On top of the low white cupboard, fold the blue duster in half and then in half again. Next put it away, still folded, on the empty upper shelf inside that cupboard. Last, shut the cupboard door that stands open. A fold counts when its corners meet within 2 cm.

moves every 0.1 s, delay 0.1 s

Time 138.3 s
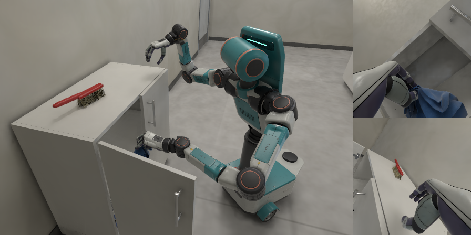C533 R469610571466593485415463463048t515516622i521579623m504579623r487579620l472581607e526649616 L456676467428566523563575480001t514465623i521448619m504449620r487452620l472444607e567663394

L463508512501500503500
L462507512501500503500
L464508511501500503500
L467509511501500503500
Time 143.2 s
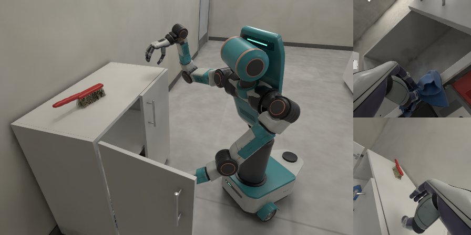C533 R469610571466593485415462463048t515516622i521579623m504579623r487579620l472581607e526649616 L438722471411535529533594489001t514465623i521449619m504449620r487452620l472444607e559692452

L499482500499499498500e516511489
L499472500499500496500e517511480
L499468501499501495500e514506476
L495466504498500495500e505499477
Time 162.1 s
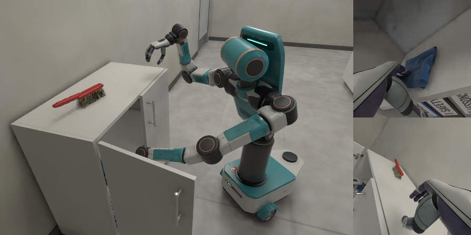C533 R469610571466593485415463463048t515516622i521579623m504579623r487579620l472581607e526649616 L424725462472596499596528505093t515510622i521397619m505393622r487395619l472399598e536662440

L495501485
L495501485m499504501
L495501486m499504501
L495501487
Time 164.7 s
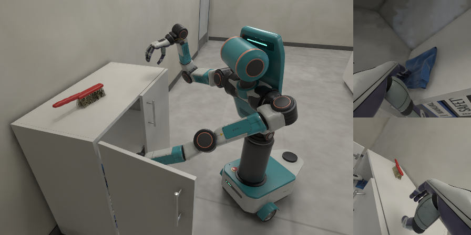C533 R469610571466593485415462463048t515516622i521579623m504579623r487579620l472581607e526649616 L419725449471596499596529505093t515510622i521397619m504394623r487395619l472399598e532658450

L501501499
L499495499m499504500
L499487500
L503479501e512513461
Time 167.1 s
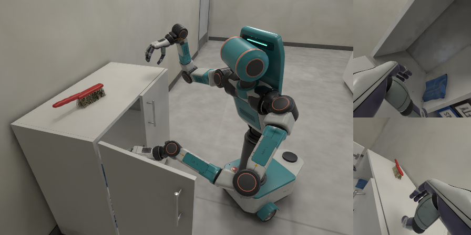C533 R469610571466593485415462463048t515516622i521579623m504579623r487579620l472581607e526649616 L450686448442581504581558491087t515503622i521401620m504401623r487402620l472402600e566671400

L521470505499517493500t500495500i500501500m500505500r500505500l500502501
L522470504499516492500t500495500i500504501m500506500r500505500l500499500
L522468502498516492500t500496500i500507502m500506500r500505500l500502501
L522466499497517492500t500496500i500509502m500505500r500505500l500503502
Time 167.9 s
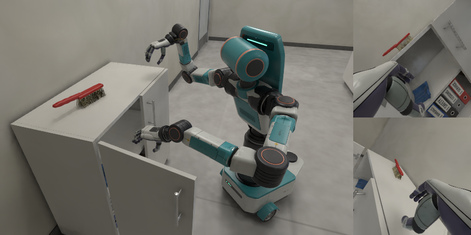C533 R469610571466593485415462463048t515516622i521579623m504579623r487579620l472581607e526649616 L470658446469593517579536450063t515493622i521416623m504415623r487415620l472409604e571629381

L522463471493509491500t500497500i500504500m500505500r500505500l500504501
L521463471493509491500t500497500i500506500m500505500r500505500
L521463470493508491500t500496500i500506500m500505500r500505500l500499500
L521464469493508491500t500496500i500505500m500505500r500505500e505478500
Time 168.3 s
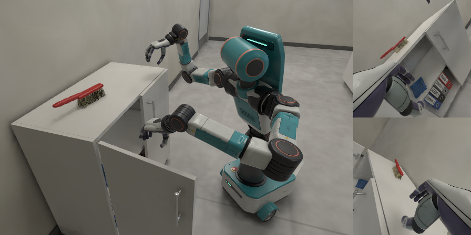C533 R469610571466593485415463463048t515516622i521579623m504579623r487579620l472581607e526649616 L480642433484598511575519437053t515490622i521422623m504421623r487421620l472413605e577619378

L519465468494508491500t500495500i500505500m500505500r500505500l500499500e502477502
L515467465494507491500t500495500i500504500m500505500r500505500l501503501
L505475460495505493500t500496500i500504500m500505500r500505500l501504501
L494483455496503496500t500496500i500504500m500505500r500505500l500504501
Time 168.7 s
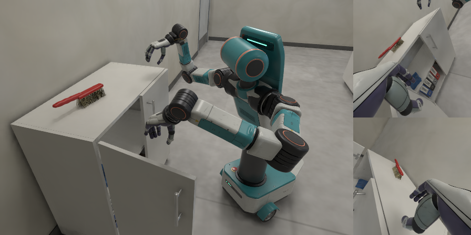C533 R469610571466593485415462463048t515516622i521579623m504579623r487579620l472581607e526649616 L488628418496600503569504428041t515484622i521428623m504427623r487427620l472413605e578610379

L484492453498502497500t500497500i500504500m500505500r500505500l500503501
L479497453t500496500i500504500m500505500r500505500l500501500
L477500454t500495500i500504500m500505500r500505500l500501500e474493517
L478502455t500495500i500504500m500505500r500505500l500504501
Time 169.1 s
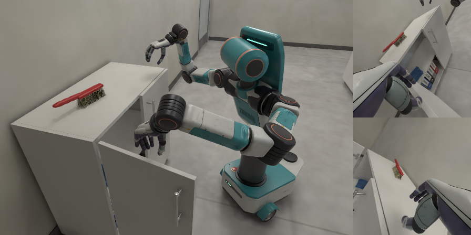C533 R469610571466593485415462463048t515516622i521579623m504579623r487579620l472581607e526649616 L481625397500600501567501426031t515480622i521433623m504434623r487433620l472417606e570608383

L483513465t500495500i500505500m500505500r500506500l500503501
L488529477t500495500i500505499m500505500r500506500l500501500
L494538488t500495500i500505499m500505500r500506500l500503501
L499539498t500495500m500505500r500506500l500505501
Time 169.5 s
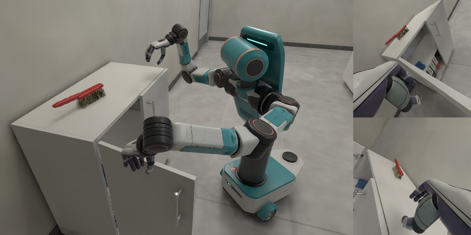C533 R469610571466593485415462463048t515516622i521579623m504579623r487579620l472581607e526649616 L474634384500600501567501426019t515474622i521439622m504440623r487441620l472419607e560608390

L501535502t500495500i500501500m500505500r500506500
L501529502t499495500m500505500r500505500l500505501e510514492
L501516501t499495500m500505500l500505500
L501504500t500495500i500503499l501505500
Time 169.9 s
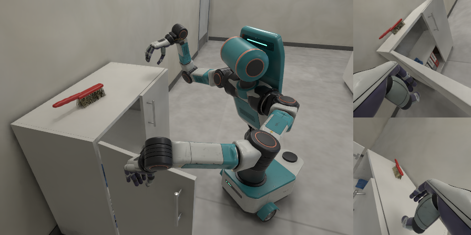C533 R469610571466593485415463463048t515516622i521579623m504579623r487579620l472581607e526649616 L474648385500600500567500426009t515468622i521441622m504446623r487447620l472426608e563617386

Lt500495500i500504499l501504500
Lt500495500l500506500
Lt500495500i500498501l500506500
Lt500495500i500498501l500505500
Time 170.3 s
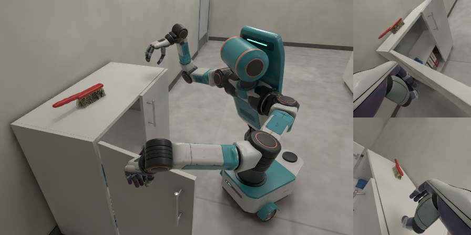C533 R469610571466593485415462463048t515516622i521579623m504579623r487579620l472581607e526649616 L474648385500600500567500426000t515462622i521444621m504449623r487448620l472433608e563617386

Lt500495500i500501500l500505500
Li500504499l500505500
L501499500i500504499l500505500
Lt500499499i500501500l500505500
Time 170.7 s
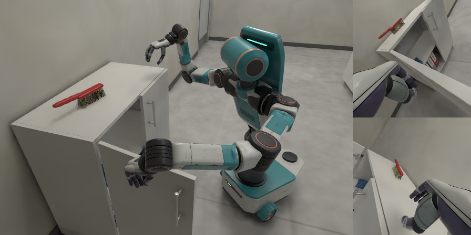C533 R469610571466593485415463463048t515516622i521579623m504579623r487579620l472581607e526649616 L474648385500600501567500426000t515457623i521445621m504449623r487448620l472439608e563617386

Lt501493497i500502499m500502499l500506499
L500499500t501486494i500506498m501504498
L503499506500499501500t502480490i499510496m501506497
L509499518500498501500t501489495i500506498m500503498
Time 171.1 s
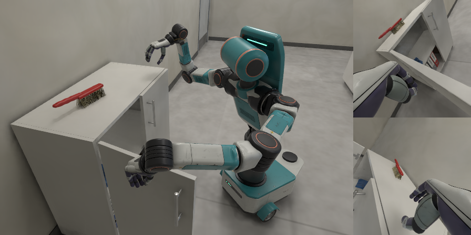C533 R469610571466593485415463463048t515516622i521579623m504579623r487579620l472581607e526649616 L474648385500600501568501426000t515454621i521445621m504449623r487448620l472446607e564617385

L515499529501497501500t500498499i500502500m500501500
L517499537502496501500t500499499i500501500
L518499544502496502500e528502487
L516499543503495504500e525501489
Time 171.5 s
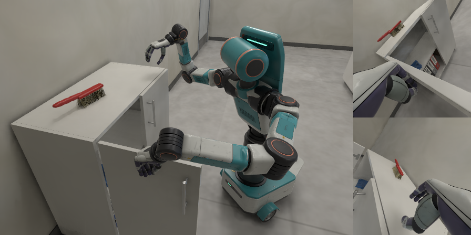C533 R469610571466593485415463463048t515516622i521579623m504579623r487579620l472581607e526649616 L481648398498600502571503430000t515455621i521444621m504449623r487448620l472446607e573619380

L512500543504494504500e520502492
L508501544505494504500e513502495
L505499545505494505500
L502499545505494506500t501496499i500502499
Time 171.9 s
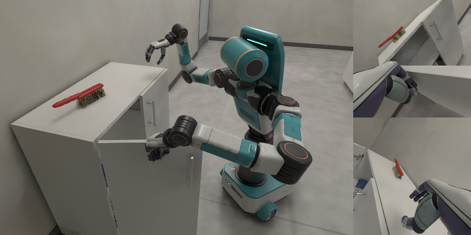C533 R469610571466593485415463463048t515516622i521579623m504579623r487579620l472581607e526649616 L485648418491599507577511437000t515456621i521445621m504450623r487448620l472446607e582620376

L497500544505494507500
L493500544505493507500
L489499544505493508500e487498505
L486499542505494509500i500502500e483498507
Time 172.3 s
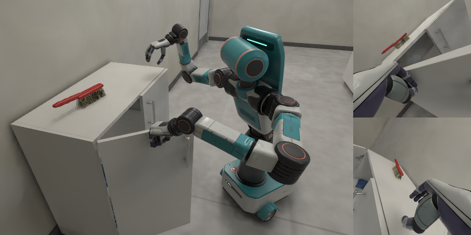C533 R469610571466593485415463463048t515516622i521579623m504579623r487579620l472581607e526649616 L483648438480597513581523447000t515455621i521444621m504449623r487448620l472446607e581620376

L483499540506494509500e479502509
L479500539506493509500
L476501536505493510500t500497499
L474500535505494511500
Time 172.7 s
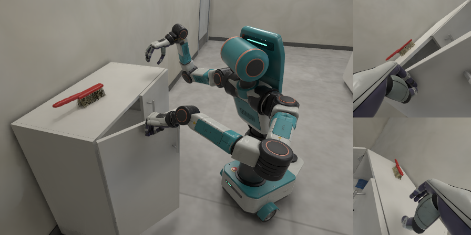C533 R469610571466593485415463463048t515516622i521579623m504579623r487579620l472581607e526649616 L474648456466592518582539458000t516455622i521445621m504450623r487448620l472446607e572621380

L473500530505494510500
L473500525504494509500
L476500520503494509500
L479500515503495508500e483518516
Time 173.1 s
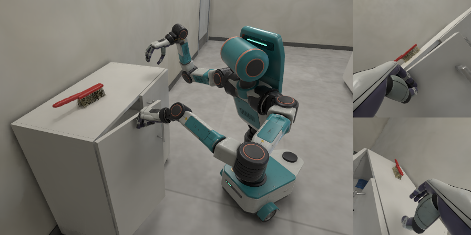C533 R469610571466593485415463463048t515516622i521579623m504579623r487579620l472581607e526649616 L462648469452585520579552468000t515455622i521445621m504450623r487448620l472446607e559630388

L485500510502497505500
hold
L499500500
L500499500500500501500
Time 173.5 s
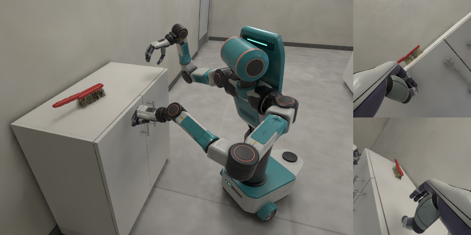C533 R469610571466593485415463463048t515516622i521579623m504579623r487579620l472581607e526649616 L457648472446582520577558472000t515455622i521445621m504450623r487448620l472446607e554635393

hold
hold
L507499494t500499499i500501500m500499500r500498500l500499500
L513498486t500508500i500493501m500492501r500490501l499492501
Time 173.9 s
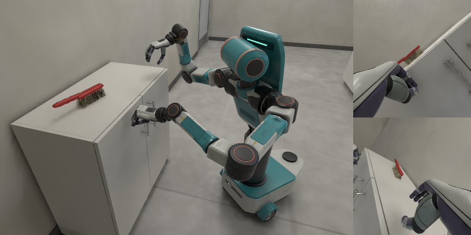C533 R469610571466593485415463463048t515516622i521579623m504579623r487579620l472581607e526649616 L457648472445581520576558472000t515455622i521445621m504450623r487448620l472446607e554636393

L519498479t500518500i500491501m500484501r500486500l500485501
L523498476t500521501i500486502m500480500r500485500l502486501
L524498475i500487501l501488500
L523498476r500492499l500492500
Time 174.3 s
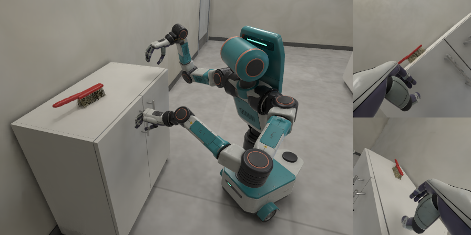C533 R469610571466593484415463463048t515516622i521579623m504579623r487579620l472581607e526649616 L465647463445581520576558472026t515473622i521433623m504432624r487433620l473431608e563636386

L518498480i500497500e524493485
L513499486l500498500e517493490
L507499493r500499500
hold
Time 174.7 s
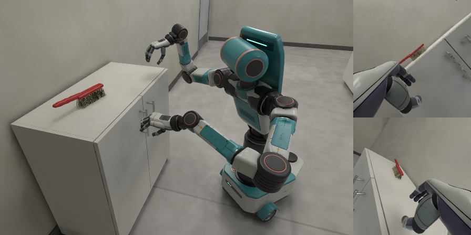C533 R469610571466593484415463463048t515516622i521579623m504579623r487579620l472581607e526649616 L472647455445581520576558472035t515478622i521427624m504427623r487427619l472425608e573634380

hold
hold
hold
hold
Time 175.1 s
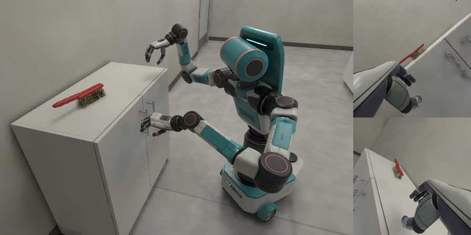C533 R469610571466593485415463463048t515516622i521579623m504579623r487579620l472581607e525649616 L472647455445581520576558472035t515478622i521428624m504427623r487427619l472425608e574634379

R501499501
L500500500
L500500499
hold
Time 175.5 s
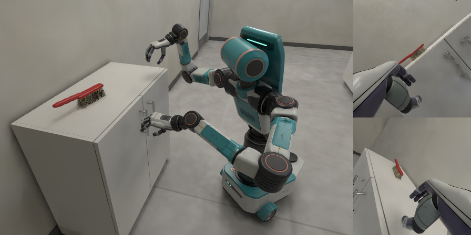C533 R469610572466593485415463463048t515516622i521579623m504579623r487579620l472581607e526649616 L472647455445581520576558472035t515478622i521428624m504427623r487427619l472425608e574634380

hold
R501499500
R502499500
R501500501 L499500501
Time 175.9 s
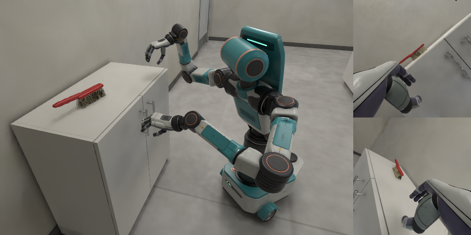C533 R469610571466593484415462462048t515516622i521579623m504579623r487579620l472581607e526649616 L473647454445581520576558472035t515478622i521428624m504427623r487427619l472425608e575634379

hold
hold
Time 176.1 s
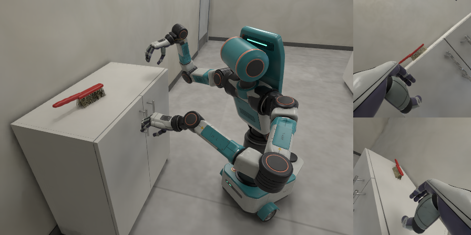C533 R469610571466593485415463463048t515516622i521579623m504579623r487579620l472581607e526649616 L473647454445581520576558472035t515478622i521428624m504427623r487427619l472425608e575634379

hold
hold
hold
hold
hold
hold
hold
R500499500 L501499500
hold
hold
L500500500
done
